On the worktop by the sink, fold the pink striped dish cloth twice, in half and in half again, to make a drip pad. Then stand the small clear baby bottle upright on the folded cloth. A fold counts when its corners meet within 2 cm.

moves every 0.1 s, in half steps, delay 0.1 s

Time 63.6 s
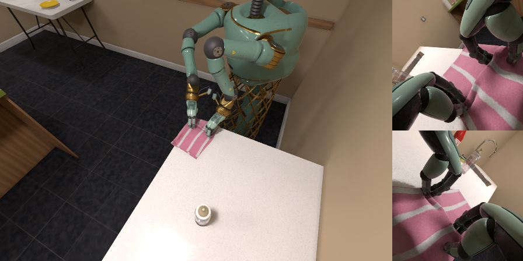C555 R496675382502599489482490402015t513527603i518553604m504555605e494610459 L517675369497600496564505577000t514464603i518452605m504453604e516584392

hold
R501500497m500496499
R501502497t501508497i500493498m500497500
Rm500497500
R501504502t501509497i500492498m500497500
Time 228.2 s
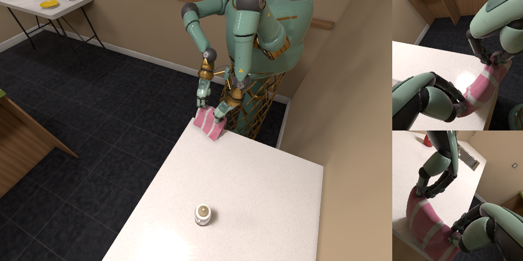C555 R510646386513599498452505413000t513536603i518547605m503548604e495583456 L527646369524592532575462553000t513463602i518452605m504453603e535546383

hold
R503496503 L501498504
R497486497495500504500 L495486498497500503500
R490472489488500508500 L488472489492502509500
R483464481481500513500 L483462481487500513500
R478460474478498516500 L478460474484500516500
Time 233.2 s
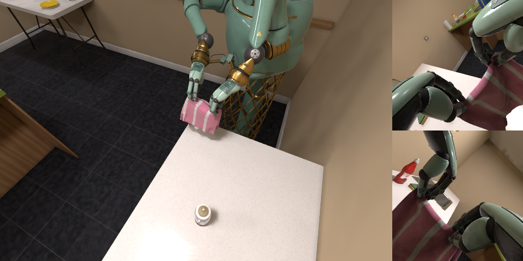C555 R498615367488591459467458416000t513537603i518547605m503547604e497571457 L517615352492600498575507566000t513462602i518452605m504453603e551533401

hold
hold
hold
hold
hold
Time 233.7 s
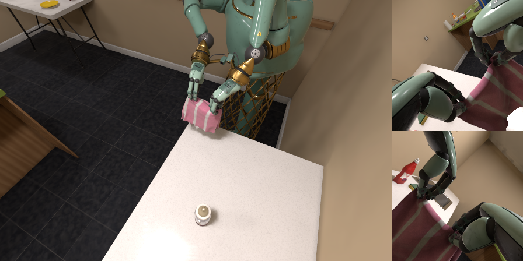C555 R498615367488590459467458416000t513537603i518547605m503547604e497571457 L517615352492600498575507566000t513462602i518452605m504453603e551533401

L501500504
hold
hold
hold
hold
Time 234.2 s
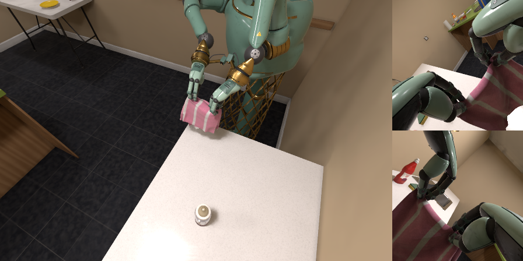C555 R499615367488590459467458416000t513537603i518547605m503547604e497571457 L517615352492600498575507566000t513462602i518452605m504453603e551533401

hold
hold
hold
Lt501495497i500506497m500498500
Lt500509501i500495500m500491501
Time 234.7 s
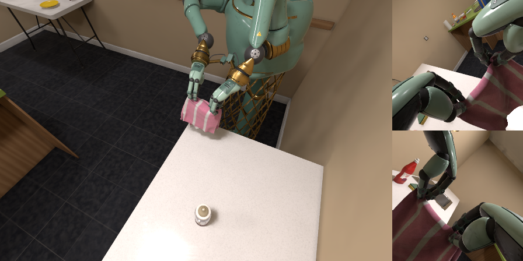C555 R498615367488590459467458416000t513537603i518547605m503547604e497571457 L517615352492600498575507566000t513462602i518452605m504453603e551533401

Lt499520502i500487501m500486502
Lt499522503i500486501
Lt499515502m500493501
Lt500506500i500496500
Lt500501500i500499500
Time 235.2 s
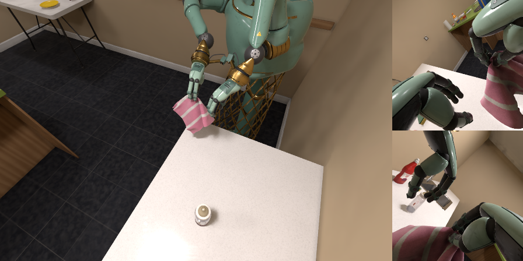C555 R498615367488590459467458416000t513537602i518547605m503547604e497571457 L517615352492600498575507566032t512483605i518438605m504439605e551533401

hold
hold
Lt500504500i500497500m500496500
Lt500512500i500488500m500488500
Lt500515500i500485500m500485500
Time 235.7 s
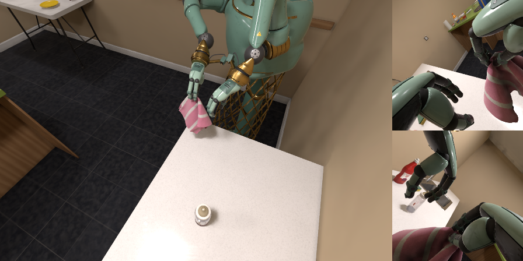C555 R498615367488590459467458416000t513537602i518547605m503547604e497571457 L517615352492600498575507566034t513484605i518437605m504438605e551533401

hold
hold
hold
L504498501
L521492488e504500486
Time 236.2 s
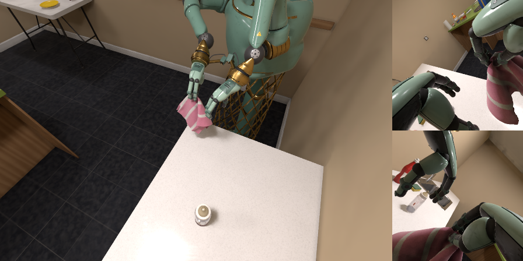C555 R498615367488590459467458416000t513537602i518547605m503547604e497571457 L517615352492600498575507566063t512499605i518423605m503423605e551533401

L537488472503500501500e503500478
L536502464510500505500e498506450
L529522462517502511500e493516424
L521538463522502516500e485530408
L513548464525500519500e483544400
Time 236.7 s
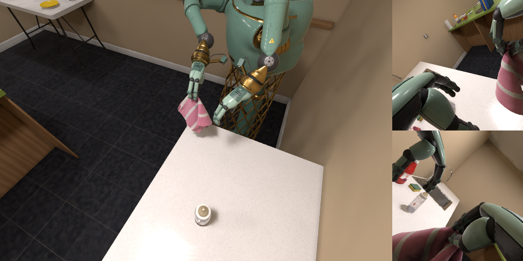C555 R499615367488590459467457416000t513537602i518547605m503547604e497571457 L524616345487599506575506565064t512499605i518423605m503423605e552534391

L510552467528500520500e497552398
L511554471528500520500
L511554477526500521500
L510556486526500521500
L506556494527500518500
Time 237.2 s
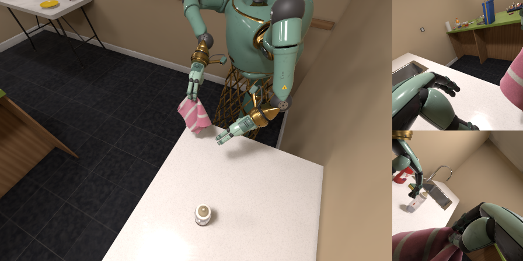C555 R498615367488590459467458416000t513537602i518547605m503547604e496571457 L526631336470590532575502566064t512499605i518422605m503423605e555548365

L504556499525500517500
L503546501520500516500
L503534501515500512500
L503518503508500506500
hold
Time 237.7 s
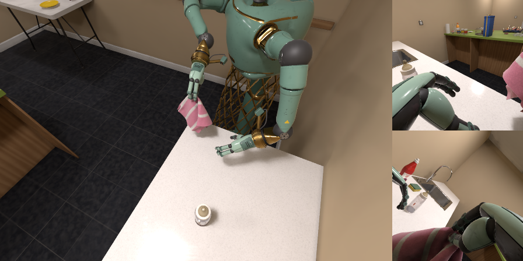C555 R498615367488590459467458416000t513537602i518547605m503547604e496571458 L527644335457575550576499565064t512499605i518422605m503423605e562565352

hold
hold
hold
hold
hold
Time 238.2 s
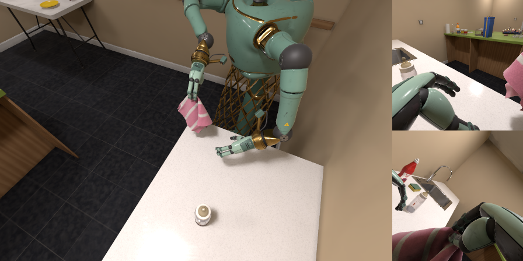C555 R498615367488590459467457416000t513537602i518547605m503547604e496571458 L527644335456574551575499566064t512499605i518422605m503423605e562566351

hold
hold
hold
hold
hold
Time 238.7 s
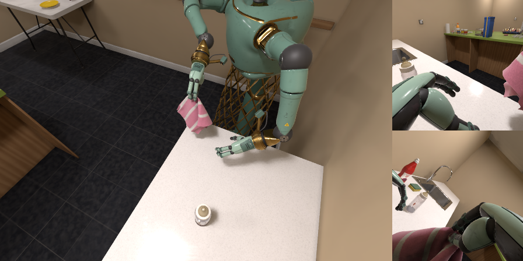C555 R498615367488590459467458416000t513537602i518547605m503547604e496571457 L527644335456574551575499566064t512499605i518422605m503423605e562566351

hold
hold
hold
hold
hold
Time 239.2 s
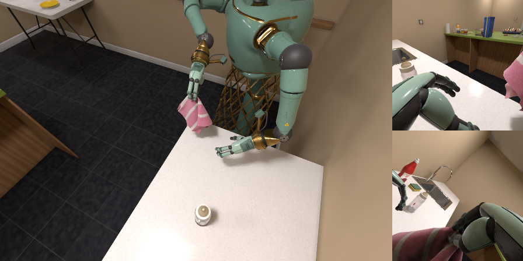C555 R498615367488590459467458416000t513537602i518547605m503547604e496571457 L527644335456574551575499566064t512499605i518422605m503423605e562566351

hold
hold
hold
hold
hold
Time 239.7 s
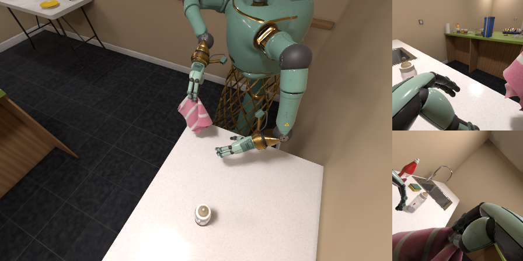C555 R498615367488590459467458416000t513537602i518547605m503547604e496571457 L527644335456574551575499566064t512499605i518422605m503423605e562566351

hold
hold
hold
hold
hold
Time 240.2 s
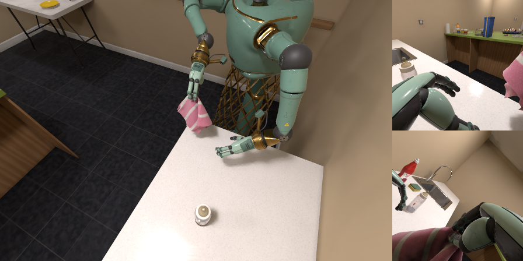C555 R498615367488590459467458416000t513537602i518547605m503547604e496571457 L527644335456574551575499566064t512499605i518422605m503423605e562566351

hold
hold
hold
hold
hold
hold
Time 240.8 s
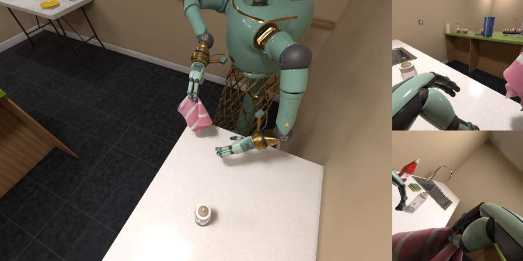C555 R498615367488590459467458416000t513537602i518547605m503547604e496571457 L527644335456574551575499566064t512499605i518422605m503423605e562566351

hold
hold
hold
hold
hold
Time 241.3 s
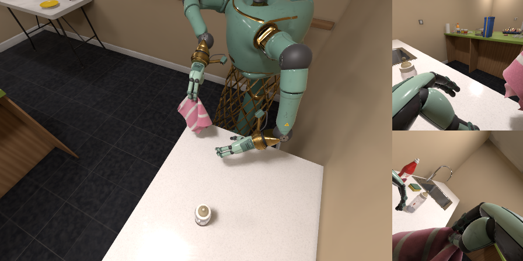C555 R498615367488590459467458416000t513537602i518547605m503547604e496571457 L527644335456574551575499566064t512499605i518422605m503423605e562566351

R501484504500502500500 L499494509499496511500t500495500i500505500m500505500
R503466503500504500500 L496488512501494523500
R506454504500504500500e513478495 L496486514503492528500t500498500i500501500m500501500
R504448505500506500500e512478498 L494484515505492532500t500494500i500504500m500502500
R502448506500506500500 L493482515505490534500t500499500i500501500m500501500
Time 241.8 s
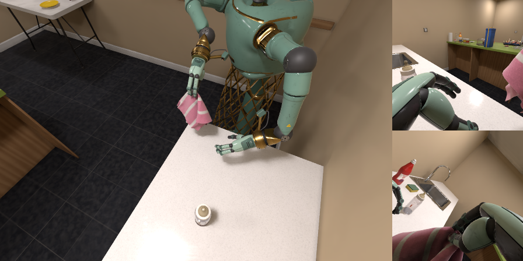C555 R499609367487591460465458416000t513537602i518547605m503547604e498567458 L525642336445567550572509569056t513495605i518426605m504427605e566568350

R502448506500506500500 L491484516505490534500t500493500i500505500m500503500
R502450506498506501500 L491484516503490533500t500501500i500499500m500501500
R501452504498506501500 L489484518503492533500t500497500i500504500m500504500
R501454504500504500500 L486484522505492534500t500498500i500502500m500501500
R502456506500504500500 L484486522505490534500t501491499i500507499m500503499
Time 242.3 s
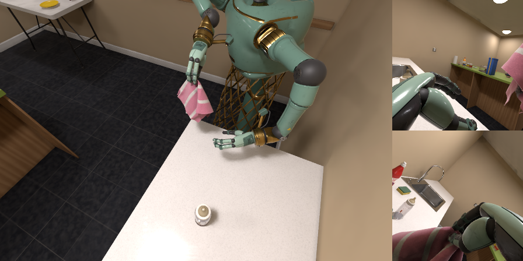C555 R499595367485590460461457419000t513537602i518547605m503547604e501560459 L522638339423544546560527575050t513492605i518429605m504429605e575575348

R502458506498506501500 L481486524505490534500t500499500i500501500m500501500
R502462506499506503500 L479484526503492535500t500491499i500506500m500505500
R504464505501506502500 L479484526503492533500t500502500i500499500m500502500
R503466503500506500500 L477484527505490532500t500502500i500499500m500501500
R503466503500506500500 L476484527505490532500
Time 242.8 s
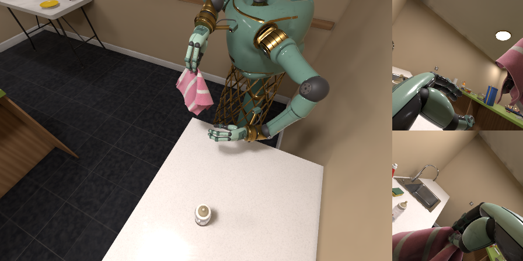C555 R499584367482590461457457420000t513537602i518547605m503547604e505555459 L515633345409514540542541581037t513484604i518435605m504433605e585590348

R502466506500506500500 L476484527503492533500e527586529
R502472506 L479488524503494528500e512574528
R502480506498502501500 L482492521503496520500t500501500e507558525
R501490504498502501500 L491494511501498510500e503534516
R501496504
